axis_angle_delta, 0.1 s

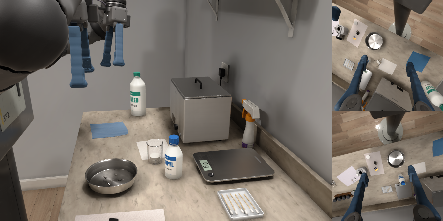R 319 -118 346, 0 0 -100, 0 100 0, 124. L 368 140 320, -12 -25 -96, -35 91 -20, 121. Camera 433 -803 511, 10 93 -36, 99 -11 0

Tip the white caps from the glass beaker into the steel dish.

right position: 0.0 0.0 0.0; rotation: -0.66 0.72 0.20 0.1
left position: 1.8 0.3 -2.6; rotation: -0.50 0.35 0.79 10.2; gripper: 11.6
